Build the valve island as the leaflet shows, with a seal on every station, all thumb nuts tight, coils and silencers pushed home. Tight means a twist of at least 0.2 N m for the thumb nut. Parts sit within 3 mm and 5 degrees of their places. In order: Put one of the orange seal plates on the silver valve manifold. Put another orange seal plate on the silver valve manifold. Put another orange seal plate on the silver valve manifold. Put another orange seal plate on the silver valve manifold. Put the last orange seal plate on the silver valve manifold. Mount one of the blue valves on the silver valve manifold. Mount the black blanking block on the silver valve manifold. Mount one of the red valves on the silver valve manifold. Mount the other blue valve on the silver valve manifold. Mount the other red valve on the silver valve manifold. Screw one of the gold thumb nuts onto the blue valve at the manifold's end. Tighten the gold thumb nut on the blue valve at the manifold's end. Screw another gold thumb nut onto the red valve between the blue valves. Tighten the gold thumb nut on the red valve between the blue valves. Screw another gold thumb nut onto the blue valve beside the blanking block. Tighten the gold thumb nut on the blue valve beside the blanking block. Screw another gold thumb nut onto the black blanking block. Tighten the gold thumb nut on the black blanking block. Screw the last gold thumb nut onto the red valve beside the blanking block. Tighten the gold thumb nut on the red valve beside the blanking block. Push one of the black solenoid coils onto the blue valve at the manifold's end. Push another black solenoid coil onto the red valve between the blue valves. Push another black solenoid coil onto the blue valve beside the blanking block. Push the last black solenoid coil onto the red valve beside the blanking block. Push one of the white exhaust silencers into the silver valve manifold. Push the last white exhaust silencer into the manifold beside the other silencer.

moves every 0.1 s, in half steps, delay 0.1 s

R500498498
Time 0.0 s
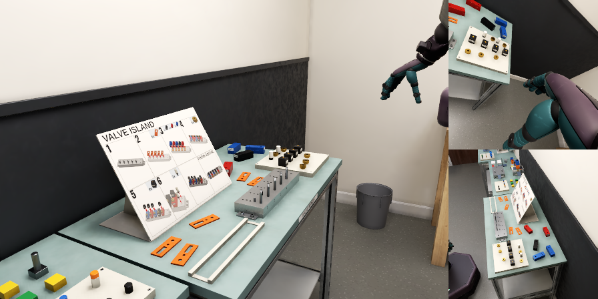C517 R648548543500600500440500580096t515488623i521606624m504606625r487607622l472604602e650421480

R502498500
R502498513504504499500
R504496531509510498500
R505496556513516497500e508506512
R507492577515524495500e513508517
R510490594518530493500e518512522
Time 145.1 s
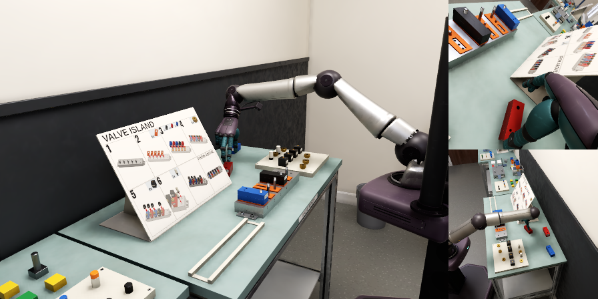C517 R502599558500600500472499404096t515490624i523604625m506603626r490540566l478539560e587538552

hold
hold
hold
hold
hold
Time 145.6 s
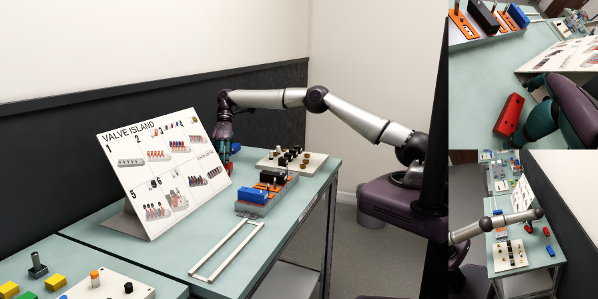C517 R499602560500600500483500401096t515490624i523604625m506603626r490540566l478539560e580548551

R502500498
R502506498498500500500
R502518498
R502530500
R502536500500500500500
R504538501t500507501i500495501m500496500
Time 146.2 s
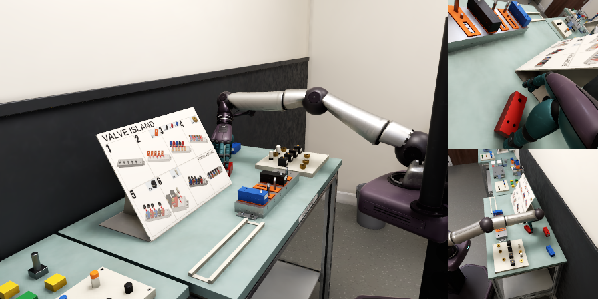C517 R498606560500600499483499401096t515490624i523604625m506603626r490540566l478539560e580550552

R504530499
R504522499t500506500i500496500
Rt500504500i500497500m500496500
Rt499504500i501497500m500496500
Rt499505500i501496500m500496500
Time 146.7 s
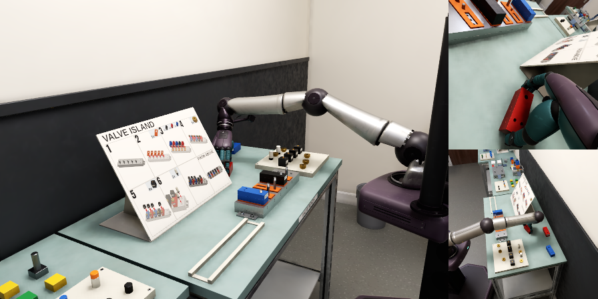C517 R499611560500600500483500401085t515498624i523597626m506598626r490540566l478539560e580550552

Rt499500500m500496500
Rt500499500i500502500m500496500
Rt500508501i499499501m500498500l501500499
Rt501518501i499494501m500495500r500500497l501500497
Rt501525500i499489501m500492499
Rt501522500m500490500r500500497
R502498498r500500497l501500497
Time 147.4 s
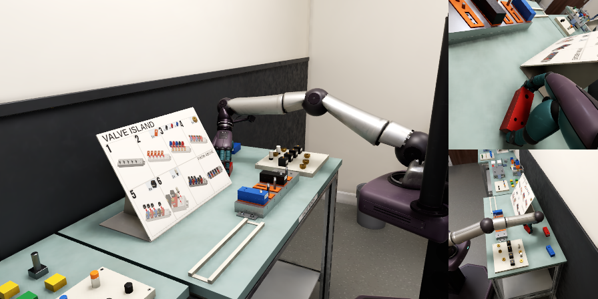C517 R499611560500600500483500401079t515501625i523595626m506595625r490540563l479539557e580550552

R502496498m500490500
R502492498r500500497
R502480498r500501497l500500498
R502462498
R506440491500496500500
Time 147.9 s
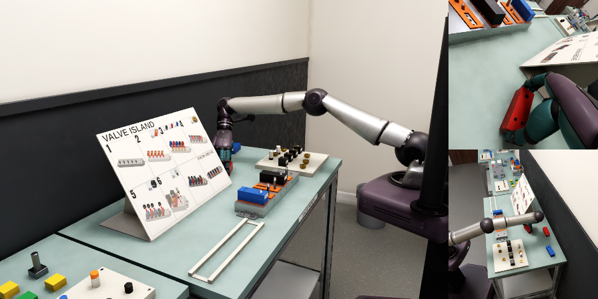C517 R498609560500600500483500402079t515501625i523595626m506595626r490540559l479539554e580550552

R511420478500488500500r500501498l500501498
R520410453500476500500
R530410424500462500500
R539422400500450500500r500501499l500501499
R546440383500442500500
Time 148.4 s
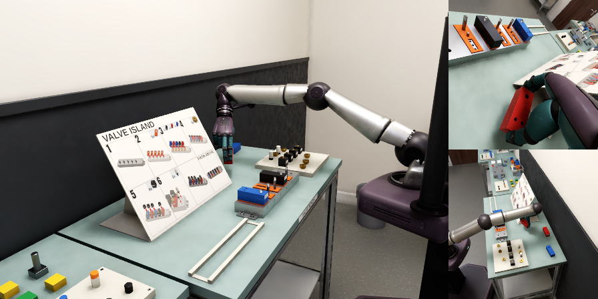C517 R501595552500600500496500400079t515501625i523595626m506595626r490541557l479540552e580545549

R550460375500438500500
R551476371500436500500r499501499l500501500
R549488369500436500500
R549494369500436500500
R549496369498436500500
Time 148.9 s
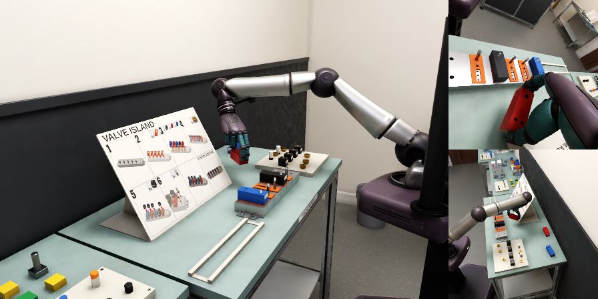C517 R511589524500600500542500409079t515501625i523595626m506595626r490543556l478542551e583531538

R551496371498434500500
R549496371498436500500
R548498373500436500500
R544498384500442500500
R538498402500452500500
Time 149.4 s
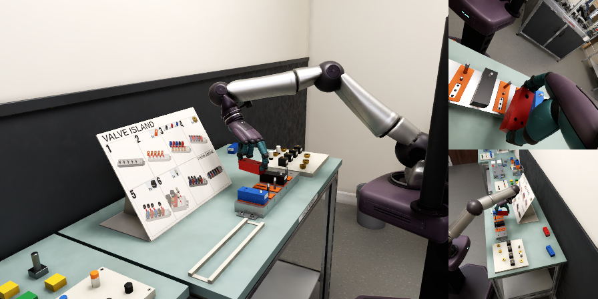C517 R519589502500600500574500433079t515501625i523595626m506595626r490543556l478542551e583526529

R528496430500464500500
R519496457
R510500480500490500500t500520500i500490501e495500483
R506504491e494500489
R503508496
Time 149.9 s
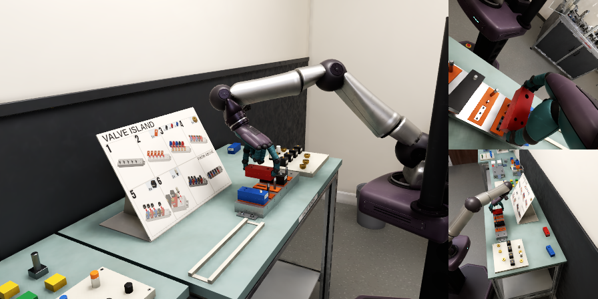C517 R523589490500600500586500449079t515501625i524595626m506595626r490543556l478542551e582525523

R502508498
hold
hold
R502500500
hold
hold
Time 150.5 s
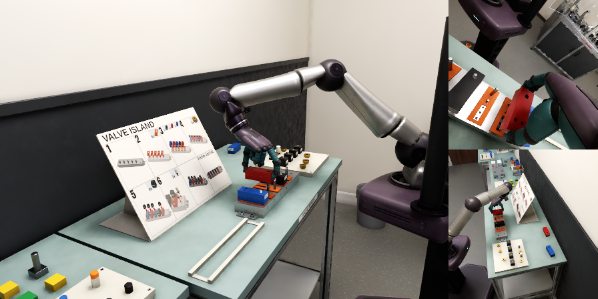C517 R523590490500600500586500449079t515501625i524595626m506595626r490543556l478542551e581525522

hold
R504498499
R504500499
R504502499
R504504501498500502500
R504504501
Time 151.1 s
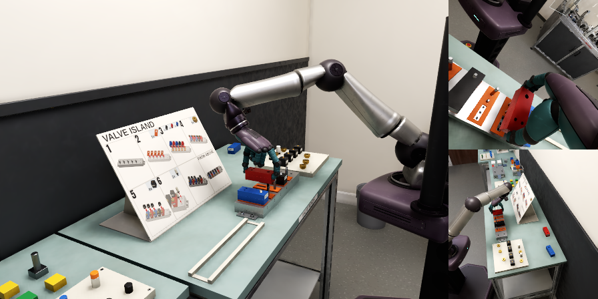C517 R523591490500600500586500449079t515501625i524595626m506595626r490543556l478542551e581525522

R504506501
R504508501
R504512501
R504512501
R502512500
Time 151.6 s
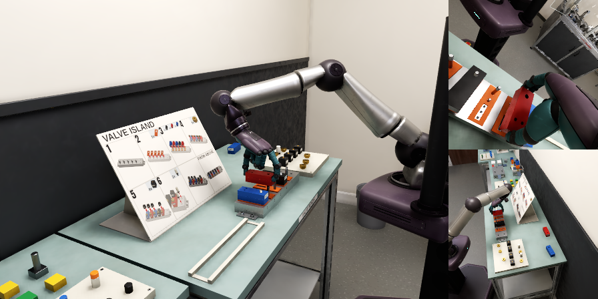C517 R523593490499600499586500449079t515501625i524595626m506595626r490543556l478542551e581525523

R502512498
R502512498
R502512498
R504512501
R504512501
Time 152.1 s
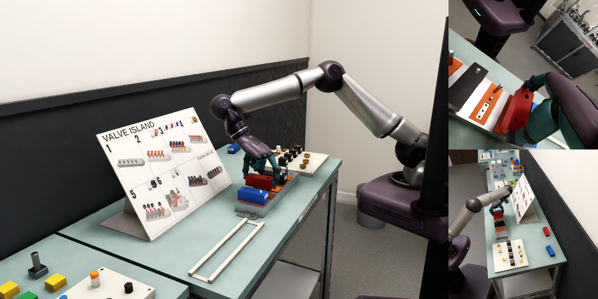C517 R523596490499600499586500449079t515501625i524595626m506595626r490543556l478542551e581526523

R504512501
R502512498
R502512498
R502512498
R504512499
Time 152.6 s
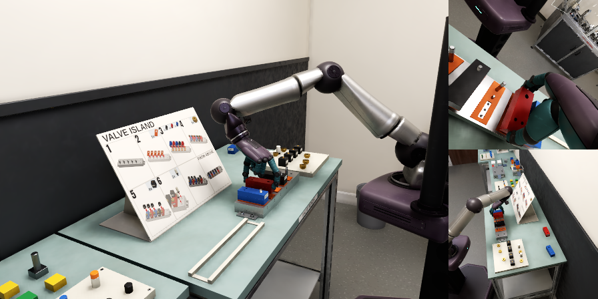C517 R523599490499600499586500449079t515501625i524595626m506595626r490543556l478542551e580527524

R504512501
R504512501
R502512500
hold
hold
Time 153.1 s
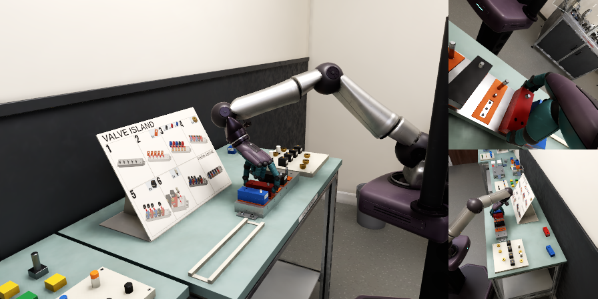C517 R523602490499600499586500449079t515501625i524595626m506595626r490543556l478542551e580527524

Rt502520500
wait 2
Rt501510501i500495501m500495500
Rt499500500i500499500m500500501
Rt500498500i500502500m500502500
Rt500496500i500504500m500504500
Rt500496500m500504499
Rt500496500m500503500r500500501l500500501
Rt500497500r500500503l501498503
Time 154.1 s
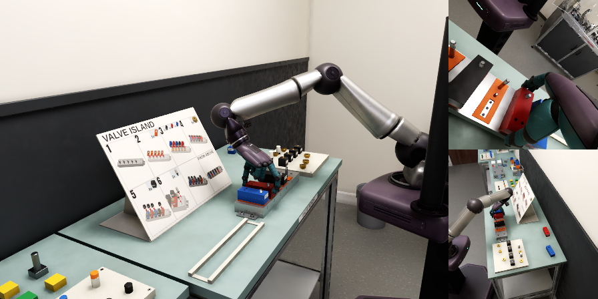C517 R523602490499600499586500449089t515496625i524600626m506600625r490543556l478542551e579528524

Rt500498500r500499504l500499503
Ri500501500r500498507l501498505
Rt500499500l500500503
R504496499r500500503l500500503
R504490499r500500502l500500502
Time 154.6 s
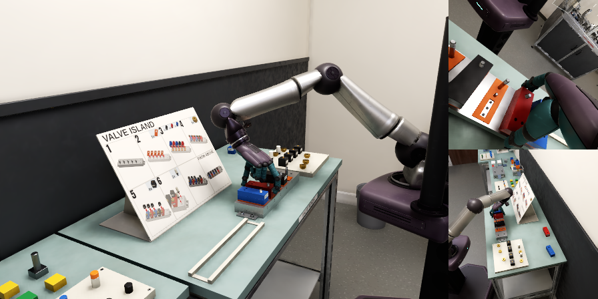C517 R523602490499600499586500449093t515493624i524601626m506601626r490541563l478540556e579528524

R504476499r500500502
R502458500
R501448504500504500500l501500501
R501450515500508500500
R499462536500522500500t500511500i500490500m500489500l501499501
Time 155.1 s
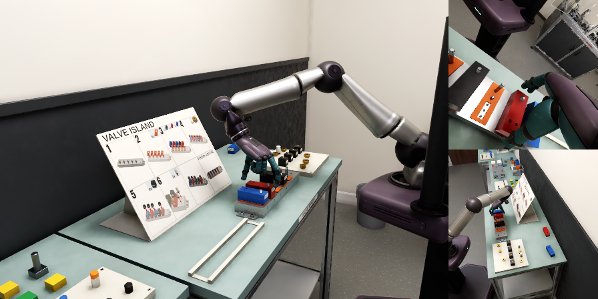C517 R523596490499600499586500448093t515493625i524601626m506601626r490541566l478540559e581526524

R495476566500542500500
R490488598500562500500t500510499i500492499m500489499
R487496622500576500500t500508499i500493499m500489499
R487498636500586500500t500511500i500491500m500488500
R487498642500590500500t500511500i500489500m500490500
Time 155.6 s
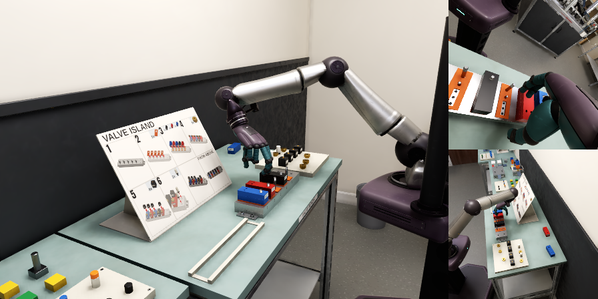C517 R521592506499600499563500422064t515507624i524587625m506585625r490541566l479539559e586523531

R487498644500592500500t500505500i500495500m500495500
R487498646500592500500t500503500i500496500m500498500
R487498646500592500500t501500500m500499500e543492541
R487498646500592500500t501507499i499495499m500496499r500500499l500501499e540492537
R487498646500592500500t500503500i500498500m500498500r500499500l500501500
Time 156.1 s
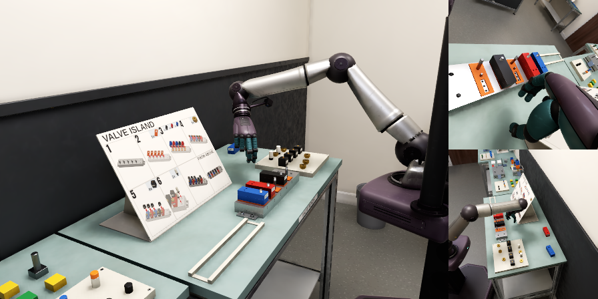C517 R518592535499600500505500400048t515515624i524579626m506577625r490541566l479539559e596521542

R487498646500592500500t500511499i500494499m500495499r500500498l500501499
R487500646502592500500t499498500i500501500m500502500r500500501l500500501
R485500646502592500500i500501500
R485498646502592500500m500503501
R485498646500592500500
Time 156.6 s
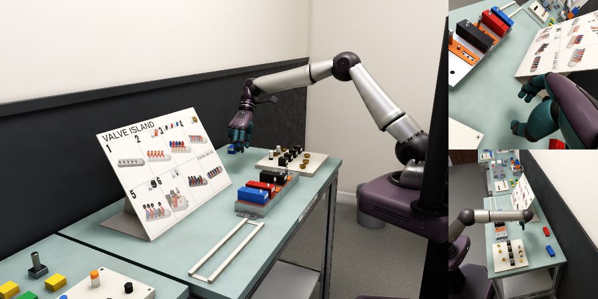C517 R515592564500600500445500417043t515518624i524576625m506576625r490540566l478539559e602520549

R487498646500592500500
R485498646502592500500
R487498646502592500500
R485498644502592502500
R485504644502592502500
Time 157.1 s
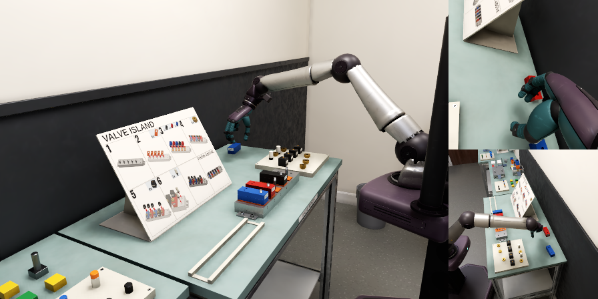C517 R511592593501600500406501466044t515517624i524577625m506577625r490540566l478539560e604522552

R485514644502592500500
R485528636502588500500
R485544624502580500500
R488548598502564500500
R493540566502542500500
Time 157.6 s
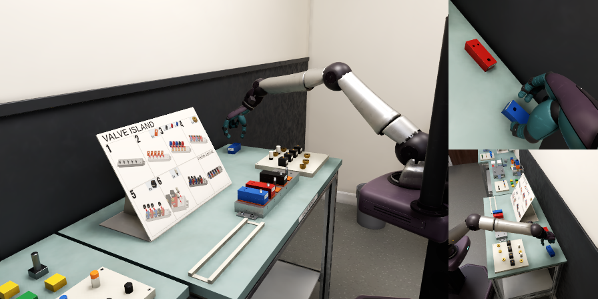C517 R508597620501600499403501525045t515517624i524577625m506577625r490540566l478539560e598529555

R497526536502524500500
hold
hold
hold
hold
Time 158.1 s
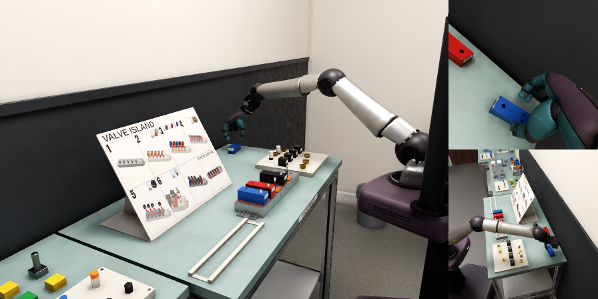C517 R507602627500600499408501539045t515517624i524577625m506577625r490540566l478539560e594534556

R502502502502500500500
R502506502
R502516502
R502528500
R502536500
R502540500t500505500i500495500m500495500
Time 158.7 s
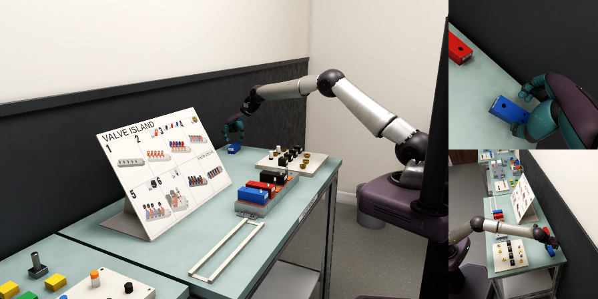C517 R507604627500600500408500539045t515517624i524577625m506577625r490540566l478539560e593535556

R502532500
R504522499i500495500m500495500
Rt500504500i500495500m500495500
Ri500495500m500495500
Rt500503500i500495500m500495500
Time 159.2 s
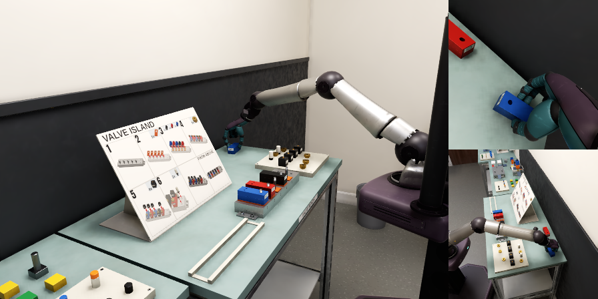C517 R507610627500600500408500539032t515523624i524570625m506570625r490540566l478539560e593537557

Rt500503500i500495500m500497500
Ri500498500m500498499
Rt501512498i499496499m500495498r500500497l501500498
Rt502519495i499492497m500492496
Rt502520494m500491496r500500497l501500497
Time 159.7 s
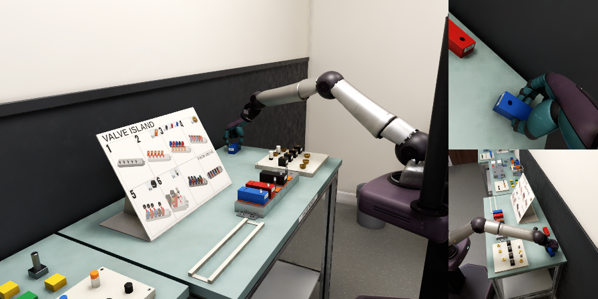C517 R507610627500600500408500539027t515524624i524567625m506567625r490540564l479539558e593537557

Rt502520494i499489497m500489496r500500497l501500497
hold
R502494500t502519495r500500497l501500498
R502486500m499490497r500500497l500500498
R502474498
R503460495t502520495r500501497l500500498
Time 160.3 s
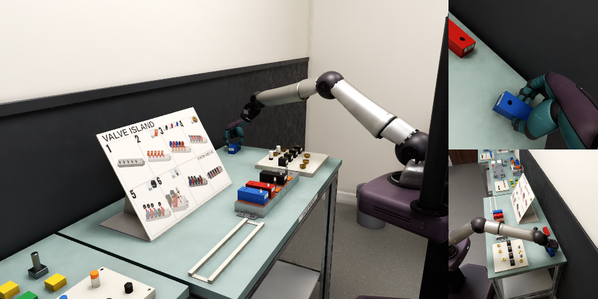C517 R507610627500600500408500539027t515525624i524566625m507567625r490540560l479540555e593537557

R507456477500496502500
R512466451500490502500e514456472
R516478420500482500500r500501498l500501499
R523488388500474500500
R527494367500468500500
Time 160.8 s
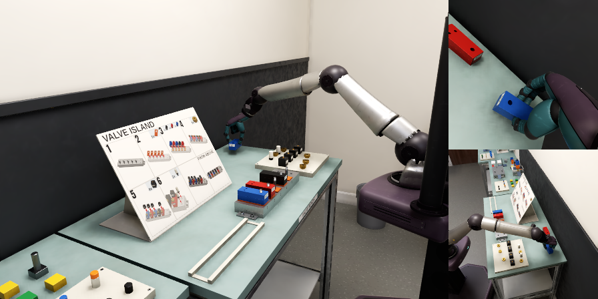C517 R508604621500600500406500535027t515525624i524566625m506567625r490541557l479540552e595530553

R530496353500466500500r500502499l500501499
R531498349500464500500
R531498347500464500500
R531498347498464500500
R531498347498466500500
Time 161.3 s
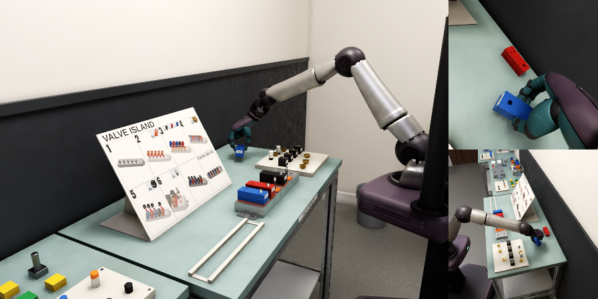C517 R514604591500600501401499511027t515525624i524566625m506567625r490543556l478541551e607513542

R531498347498466500500
R531498347500466500500
R530498351500466500500
R529498357500466500500
R525504375498470498500
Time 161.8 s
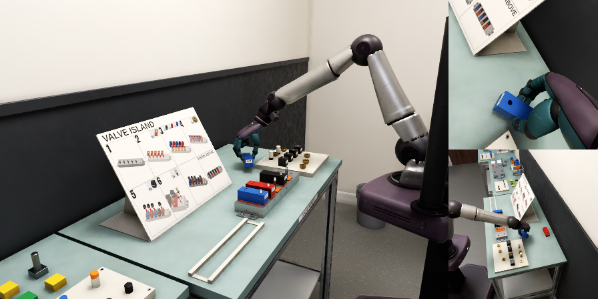C517 R519604564499600501401499490027t515525624i524566625m506567625r490543556l478541551e614507536

R522516402498476500500
R515524436
R509526467500492500500e492502500
R505522487e489504502
R503518495
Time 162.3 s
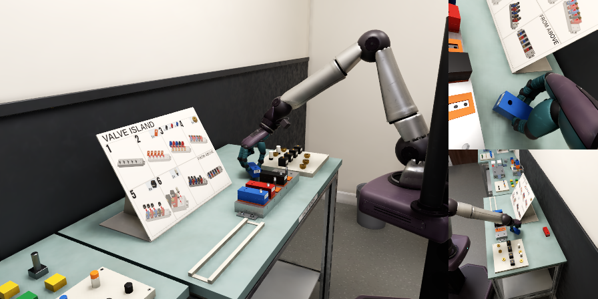C517 R522607545500600500403500475027t515525624i524566625m506567625r490543556l478541551e617504533

R504514499
R504512501
R502510500t501510498i499495499m500495499
Rt500501500i500499500m500499500
R502502500t500498500i500502500m500502500
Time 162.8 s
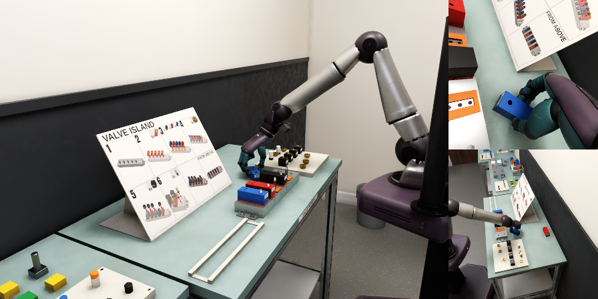C517 R522610545500600501403500474027t515524624i524567625m506567626r490543556l478541551e615505534

Rt500496500i500504500m500504500
Rt500492500i500510500m500510500r500499502l500499501
Rt500492500m500509500r500496503l501497503
Rt500496500r500499505l501498505
Rr500499504
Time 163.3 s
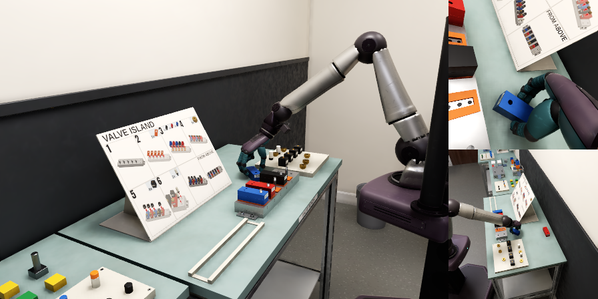C517 R522611545500600501403500474044t515517625i524575626m506575626r490542557l478540552e615505534

Rt500501500r499501505
Rt500501500r500499505l500501503
Rm500499500
Rr500500502l500500502
Rr500500501l500500501
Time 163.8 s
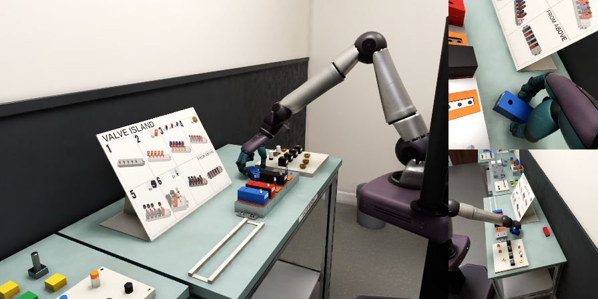C517 R522611545500600501403500474046t515516624i524577626m506577626r490540565l478540558e615505534

Rl500500501
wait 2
R502492498l501499501
R502484498
R502466498
R502454500500502500500t500495500i500505500m500506500
R502456500500510500500t500483500i500517500m500518500
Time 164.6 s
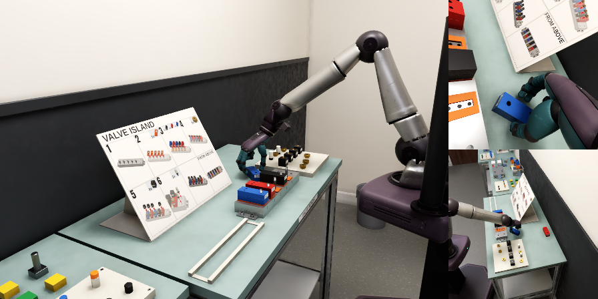C517 R522607545500600501403500474047t515516624i524578626m506578626r490540566l479539560e616504532

R502468500500522500500t500474500i500525500m500526500
R502482498500546500500t500479499
R504492499500568500500
R504496499500580500500i499502499
R502496498500584502500
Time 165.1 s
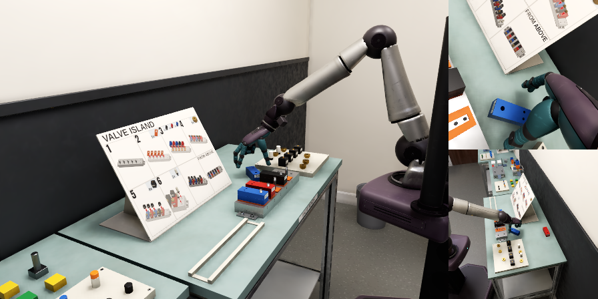C517 R522603545501600500400501500096t515491624i524602626m506603626r490540566l479539560e618501524

R502496500500582502500e478494396
R502496498502580502500e474500395
R502496500502578502500e472508398
R502496500502582500500i501504499e464516395
R502496500502590500500
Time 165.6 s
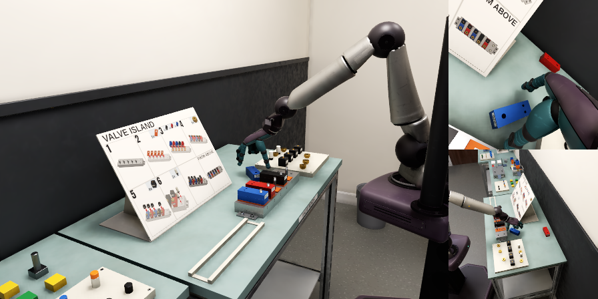C517 R523604545500600499415501552096t515490624i523599626m506603626r490540566l479539560e614500505

R502494500504598501500
R500494500504598501500
R502494500504588501500
R502496500504566501500
R502498500502542498500
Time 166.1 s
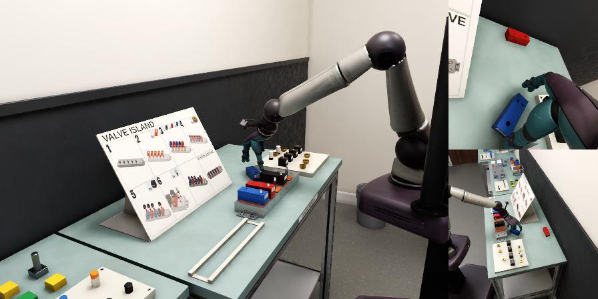C517 R523603545499600499462500592096t515490624i524603625m506603626r490540566l479539560e604507484

hold
R502498500
R504498501500504500500
hold
hold
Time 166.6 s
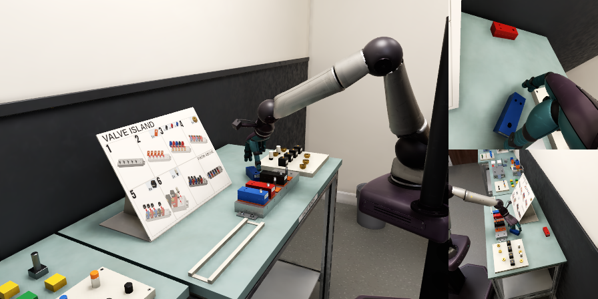C517 R523603545500600500475500597096t515490624i524603625m506603626r490540566l479539560e601510479

R502500498
R502502500500498500500
R502506500
R504518501
R504528501
R504536501
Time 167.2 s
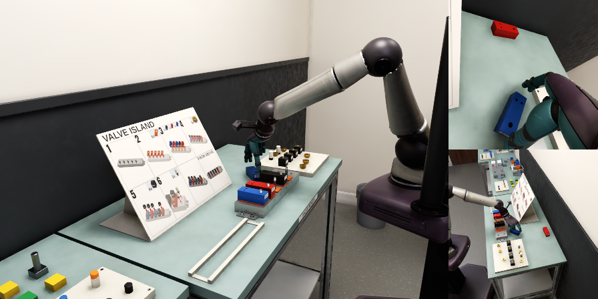C517 R523605545500600500474500597096t515490624i524603625m506603626r490540566l479539560e600510479

R502538500t500507501i500496500m500496500
R502532500
R502520498i500496500m500496500
R502510498t500504500i500496500m500496500
Ri500495500m500496500
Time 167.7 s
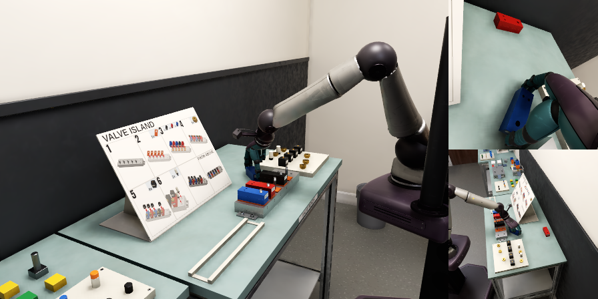C517 R523611545500600500474500597087t515497625i524598625m506599626r490540566l479539560e597513478

Rt500503500i500495500m500496500
Rt500498500i500501500m500495500
Ri500501500
Rt500504501i500497501m500499500
Rt501513501i500492501m500496500r500500498l500501498
Rt501521501i499489501m500492500r500500497l500500497
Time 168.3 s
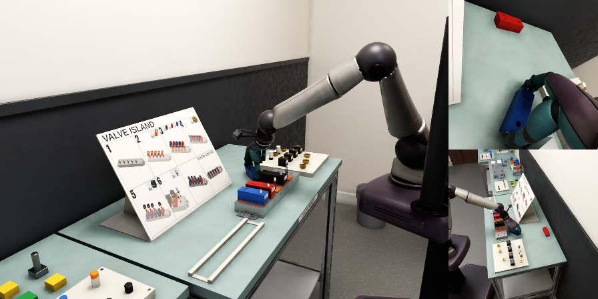C517 R523611545500600500474500597083t515497625i524596626m506594625r490540566l479539560e597513478

Rt501522500i499489500m500490499l501500497
Rm500489499r500500497l501500497
R502496500t500520500r500500497
R502492500l500500498
R502480500m500490500r500500497l500500498
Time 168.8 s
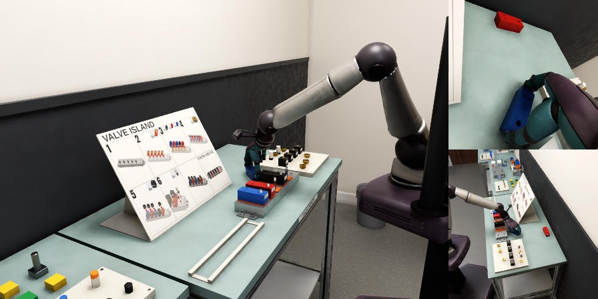C517 R523611545500600500474500597079t515500625i524593625m506594625r491540561l479539555e597513478

R502462498
R504440491500494500500r500501497l500501498
R507420477500488500500
R512412453500476500500
R516412424500462500500r499501498l500501498
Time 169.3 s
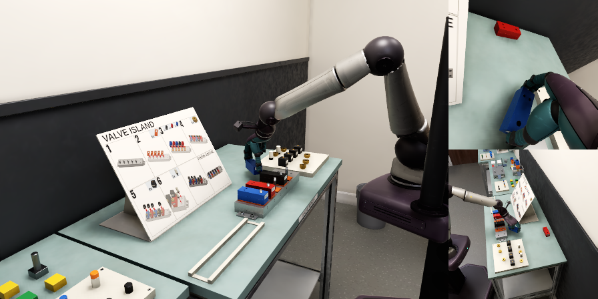C517 R523600542500600500469500595079t515500625i524593625m506594625r491541558l479540553e604508480

R519424396500448500500
R523442378500438500500
R524462370500434500500r500502499l500501499
R525480366500432500500e588466549
R524490372500434500500e571474553
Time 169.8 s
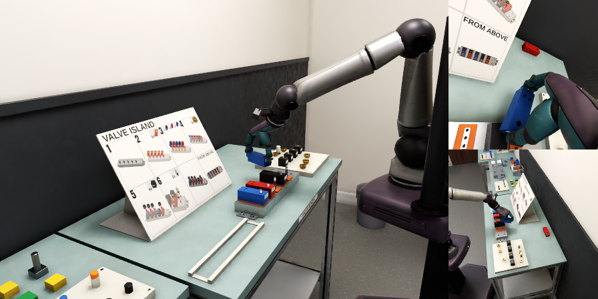C517 R526590522500600501438499578079t515500625i524593625m506594625r490542556l478542551e622500483

R522496384500440500500e553480552
R519498408500452500500e536488542
R513500437498468500500
R508502463498482500500
R506506483
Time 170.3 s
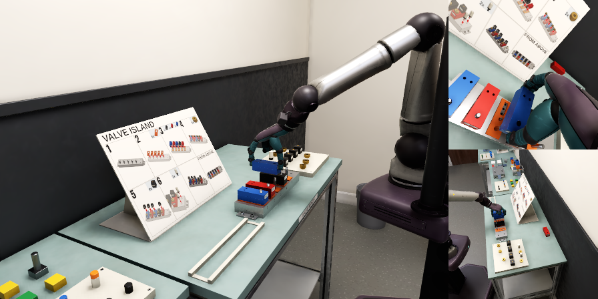C517 R529589502500600501415499552079t515500625i524593625m506594625r490543556l478542550e633496492

R503510495
R502510498500498500500
R502506500
R502502500
hold
